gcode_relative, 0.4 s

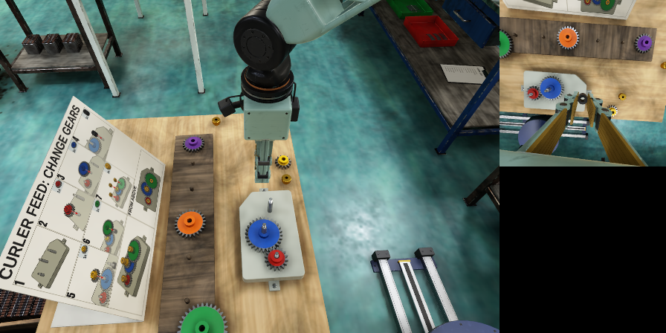R 755 -459 137, 1 -1 -100, -6 -100 1, 23. Base. Camera 808 -12 719, -3 -62 -78, -100 6 -1

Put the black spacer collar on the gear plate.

G91 G1 X-15.2 Y36.6 Z-4.5 A0.0 B0.0 C0.0 S13.3
